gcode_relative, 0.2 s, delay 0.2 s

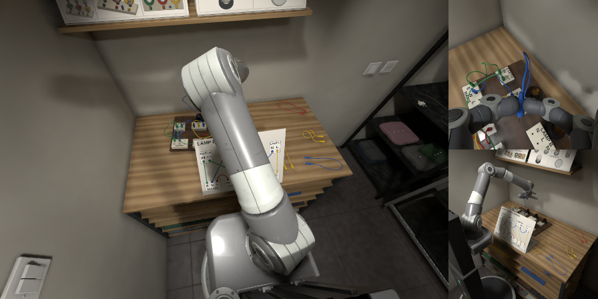R 776 140 270, 44 53 -72, 78 -63 0, 3, tips 0 -17 158, 30 117 164, 0 10 160, -30 125 157. Base. Head -9 55. Camera 11 145 876, 56 -9 -82, -16 -99 0

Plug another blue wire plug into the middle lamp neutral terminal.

G91 G1 X2.5 Y-10.2 Z-44.1 A3.3 B-2.6 C3.2 S0.0
